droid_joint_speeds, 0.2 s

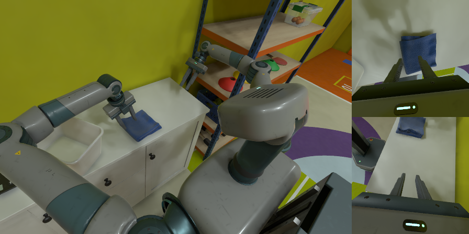R joints 98 56 -101 64 -48 87 -90, 660 -417 94, -6 58 -81, 99 11 0, 36. L joints 93 27 -89 104 95 -75 84, 587 7 74, 4 -28 -96, 11 -95 28, 55. Torso joints 574. Camera 22 284 739, 49 -52 -70, -63 -77 13

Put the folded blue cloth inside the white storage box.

[0.00, 0.00, 0.00, 0.00, 0.00, 0.00, 0.00, 0.72, -0.14, 0.01, -0.05, -0.02, -0.10, 0.07, -0.18, 0.57, 0.000]
